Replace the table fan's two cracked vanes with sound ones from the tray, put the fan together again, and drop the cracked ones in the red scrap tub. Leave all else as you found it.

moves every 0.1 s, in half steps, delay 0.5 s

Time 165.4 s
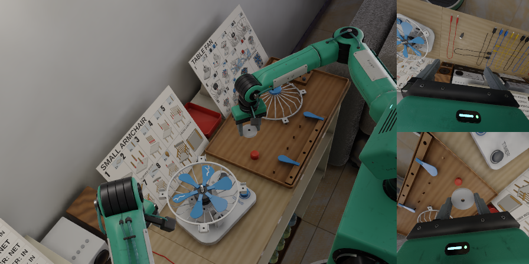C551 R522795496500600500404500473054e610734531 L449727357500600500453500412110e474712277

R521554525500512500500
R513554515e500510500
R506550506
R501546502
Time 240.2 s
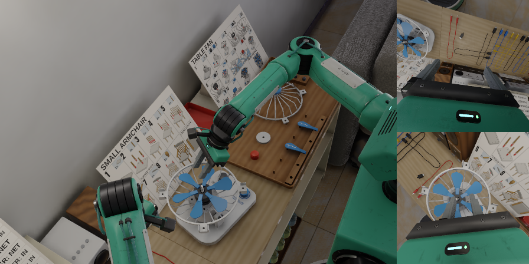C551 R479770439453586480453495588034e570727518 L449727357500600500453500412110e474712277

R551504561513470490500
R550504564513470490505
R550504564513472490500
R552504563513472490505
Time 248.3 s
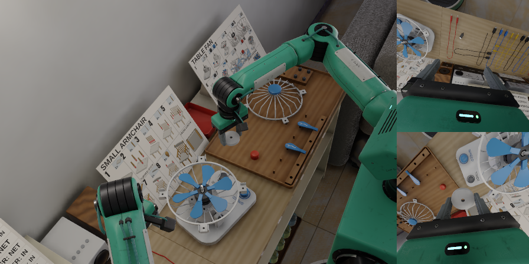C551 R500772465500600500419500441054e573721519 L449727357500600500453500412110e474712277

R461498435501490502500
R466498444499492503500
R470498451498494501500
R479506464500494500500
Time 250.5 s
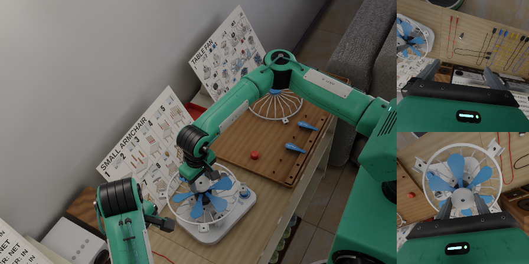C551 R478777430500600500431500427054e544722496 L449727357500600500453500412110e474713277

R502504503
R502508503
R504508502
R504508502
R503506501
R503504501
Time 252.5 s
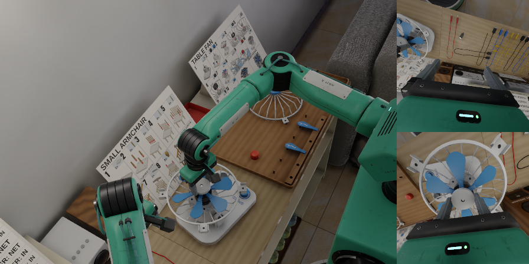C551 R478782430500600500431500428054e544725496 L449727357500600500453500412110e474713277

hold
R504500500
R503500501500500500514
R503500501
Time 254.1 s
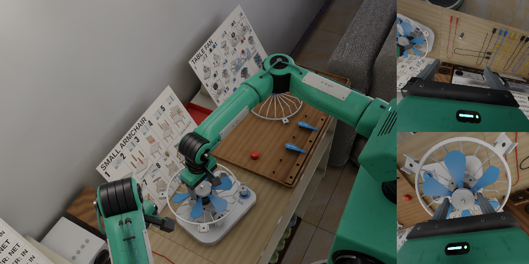C551 R478786430500600500431500427068e544727496 L449727357500600500453500412110e474713277

R529462534501496502500
R545480555500492500496
R556494570500492500500e557496555
R560498576500492500500
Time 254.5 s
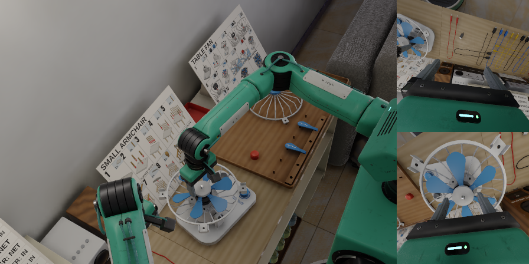C551 R478779431500600499431500427066e545723496 L449727357500600500453500412110e474713277

R563500579500490500500
R563502579499490498496
R561500578499492498500
R561502578502492499500
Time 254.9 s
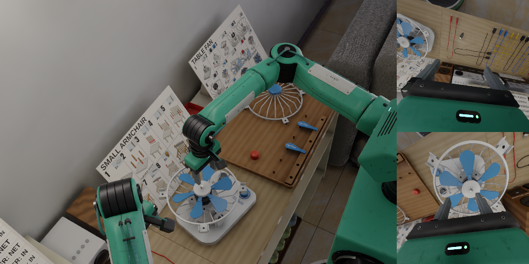C551 R484773439500600500434499425062e554720505 L449727357500600500453500412110e474713277

R560506576502492499500
R559514575500492500496
R552532567500492500500e575514531
R545548559500492500500
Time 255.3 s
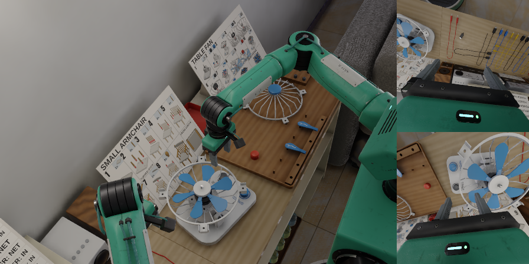C551 R497773456499600499439499421058e571722518 L449727357500600500453500412110e474712277

R541560555500494500500
R541570552502494499497
R542572550502494499500
R541572548500494500500
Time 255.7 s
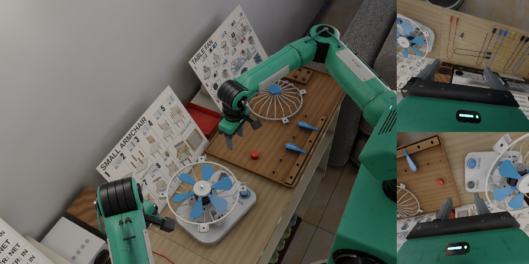C551 R508775470499600499444499417054e584724524 L449727357500600500453500412110e474712277

R534574543500494500500
R526576534500496500500
R515572519500498500500
R508566509
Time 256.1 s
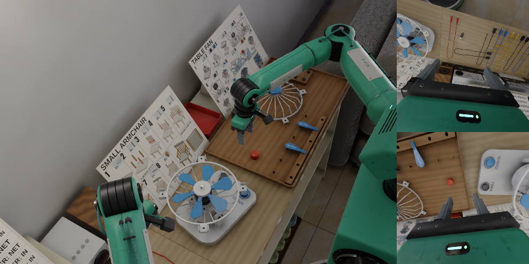C551 R518790484500600500449500414051e601730529 L449727357500600500453500412110e474712277

R504556502e489516497
R502546499
R501532497
R502520499
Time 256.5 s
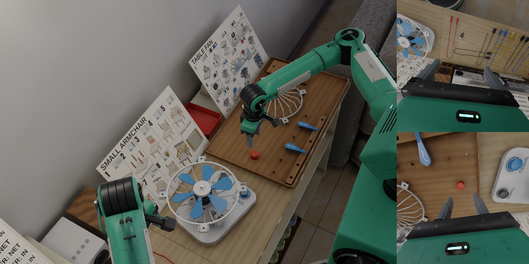C551 R524806492500600499452499412051e608737530 L449727357500600500453500412110e474712277

R502510499
hold
hold
hold
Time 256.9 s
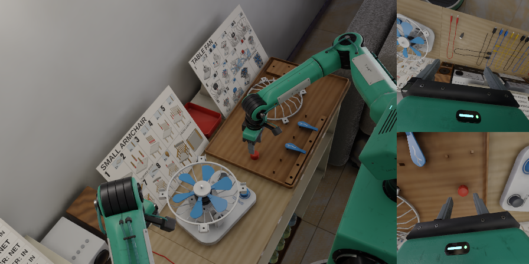C551 R524817493500600499452500412051e607740530 L449727357500600500453500412110e474713277

hold
hold
R501498497
hold
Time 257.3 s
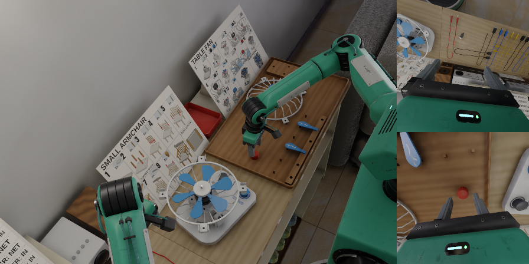C551 R524819492500600499452499412051e607741530 L449727357500600500453500412110e474713277

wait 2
R503502501
R501506502
R501512502
R502518499500500500503
R502524499
R503528501500500500494
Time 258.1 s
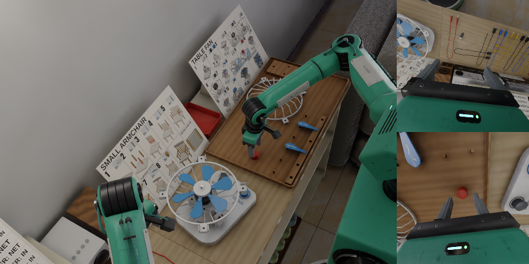C551 R524820492500600499452499412051e607741530 L449727357500600500453500412110e474713277

R503526501
R502522499501500502492
R502514499
R500508500
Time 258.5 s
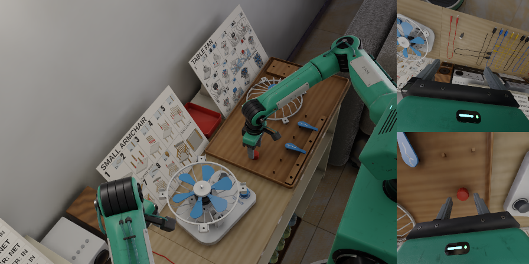C551 R524824493500600499452500412054e606742530 L449727357500600500453500412110e474713277

R500504500
hold
hold
hold
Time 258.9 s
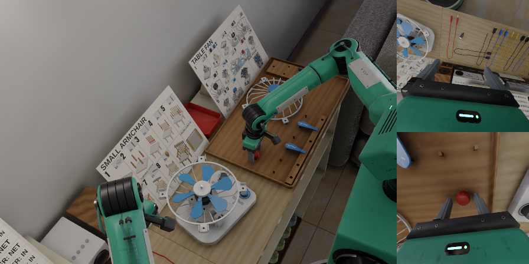C551 R524829493500600500452500412052e606744529 L449727357500600500453500412110e474713277

hold
hold
R503498498500500500493
R502498496500500500460
R502498496500500500462
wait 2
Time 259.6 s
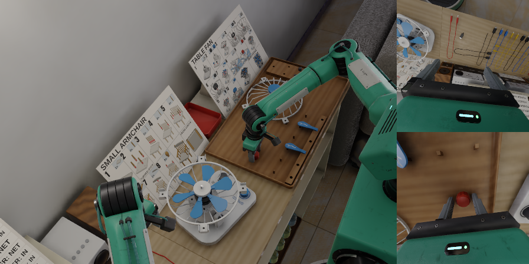C551 R524829493499600500452500412046e605745529 L449727357500600500453500412110e474713277

hold
hold
hold
hold
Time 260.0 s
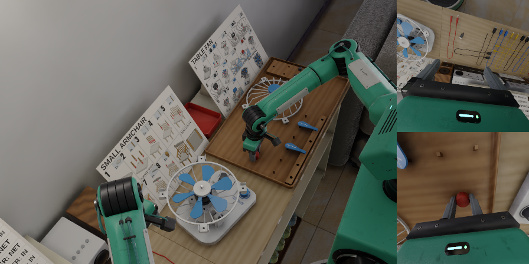C551 R524829492500600500452500412033e605745529 L449727357500600500453500412110e474713277

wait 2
R502490499
R502480499
R500468500
R500458500
R502444499
R501432497
R495420491500496500500
R487416485499490498500e482464501
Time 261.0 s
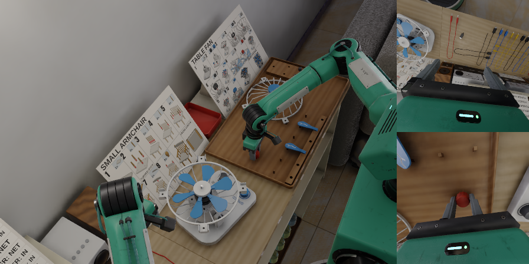C551 R524826492499600500452499412033e606743529 L449727357500600500453500412110e474713277

R478416473499484498500
R470418464500480500500
R467420459500478500500
R466424460500478500500
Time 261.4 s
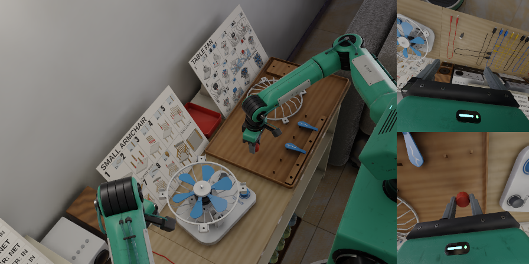C551 R524814492499600500452499412033e607740530 L449727357500600500453500412110e474713277

R464424461500476500500
R466426460500476500500
R464428456500478500500
R464438454500478500500
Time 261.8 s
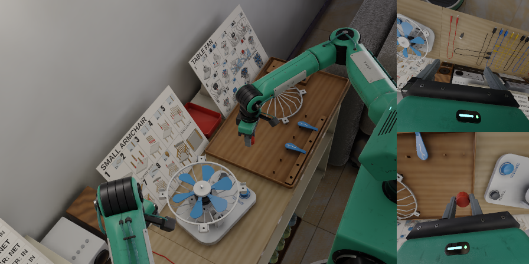C551 R519797486500600499463499407033e602733530 L449727357500600500453500412110e474713277

R462452446500474500500e437472474
R458468439500470500500
R456484431500468500500
R452494428501466502500
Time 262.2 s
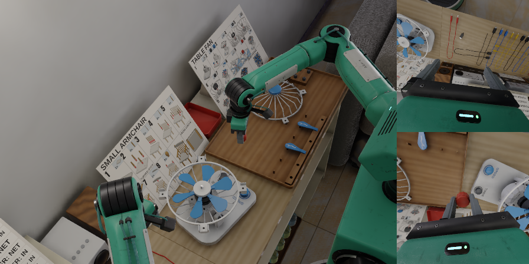C551 R510779476500600499481499402033e589726526 L449727357500600500453500412110e474713277

R451498427499466503500
R451496427498468501500
R452496428500468500500
R455498429501468502500e434494448
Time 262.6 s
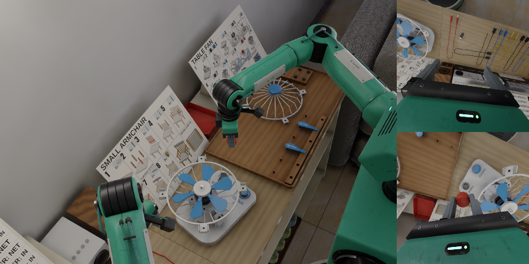C551 R501772464501600500502499400033e575721520 L449727357500600500453500412110e474713277

R459498436499470503500
R462496441498474501500
R466498448500476500500
R471500457501480502500
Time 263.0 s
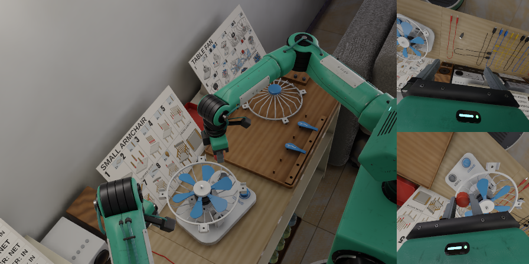C551 R490772448501600500527499404033e559721510 L449727357500600500453500412110e474713277

R481508467499484503500
R491514480498490501500
R497520490
R500522500
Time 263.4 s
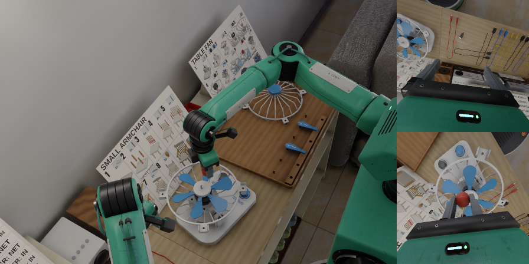C551 R481772435501600500546499411033e548721500 L449727357500600500453500412110e474713277

R503518501
R503510501
R503504501
hold
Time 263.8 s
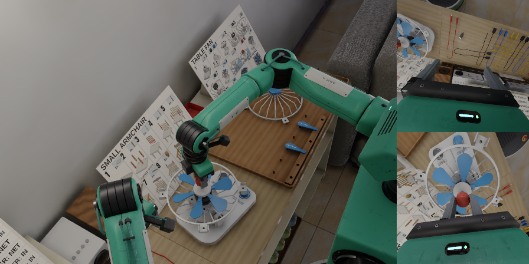C551 R478775430500600499553499415033e544722496 L449727357500600500453500412110e474713277

hold
hold
hold
hold
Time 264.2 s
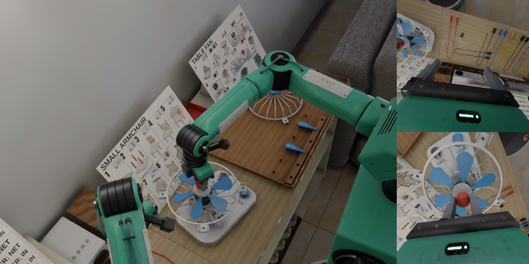C551 R478778430500600499553499415033e544724496 L449727357500600500453500412110e474713277

R505498501
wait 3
R501500502
hold
R502504503
R504506502
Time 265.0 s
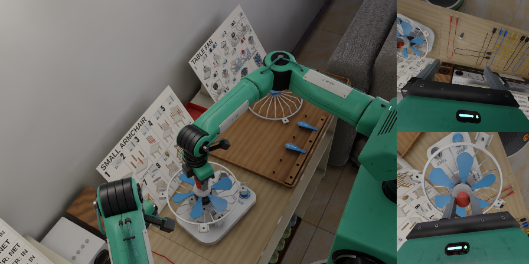C551 R478778430500600499553499415033e544724496 L449727357500600500453500412110e474713277

R504506502
R503506501
R503504501
R503502501
hold
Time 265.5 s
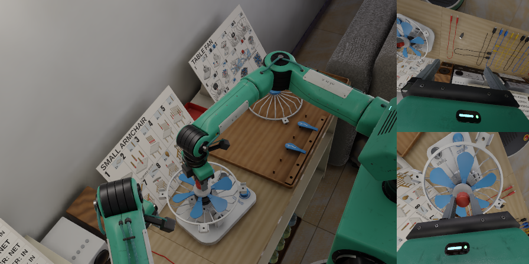C551 R478779430500600499553499415033e544725496 L449727357500600500453500412110e474713277

hold
hold
R503500501
hold
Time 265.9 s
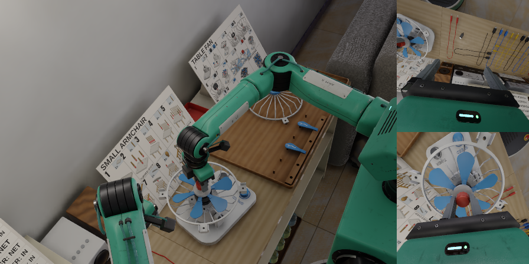C551 R478780430500600499553499415033e544725496 L449727357500600500453500412110e474713277

R503502501
R503504501
R503506501
R503504501
R503502501
hold
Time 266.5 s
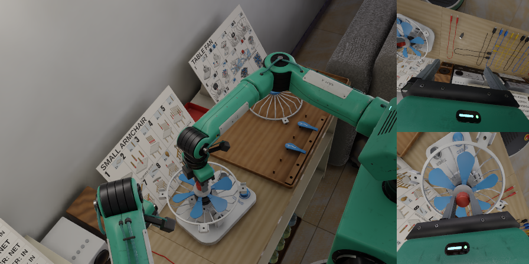C551 R478780430500600499553499415033e544725496 L449727357500600500453500412110e474713277

R502502503
hold
hold
R503502501500508500500
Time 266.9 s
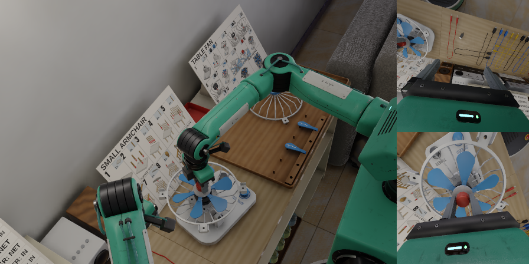C551 R478782430500600500553500415033e544726496 L449727357500600500453500412110e474713277

R503502501500516500500
R503502501500526500500
R503504501500534500500
R503504501500542500500
R503504501500548500500
R503504501500566500500
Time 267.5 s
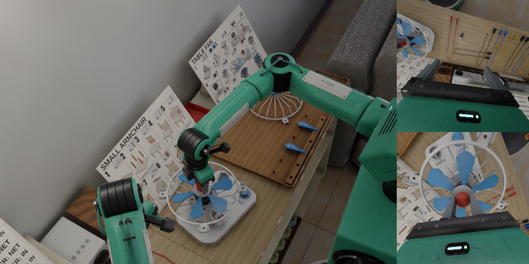C551 R478782430500600500550500413033e544726496 L449727357500600500453500412110e474713277

R503504501500584500500
R503504501500594500500e499496498
R503504501500596500500
R503504501500596500500
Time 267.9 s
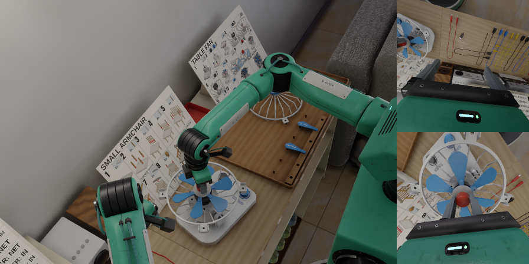C551 R478782430500600500526500403033e544726496 L449727357500600500453500412110e474713277

R503504501500596500500
R503504501500596500500
R501502502500596500500
R501502502500596500500
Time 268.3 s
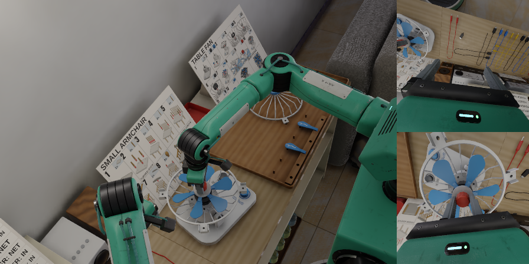C551 R478782430500600500466500406033e544725496 L449727357500600500453500412110e474713277

R503502501500596500500
R501502502500596500500e499494498
R501502502500596500500
R503502501500596500500
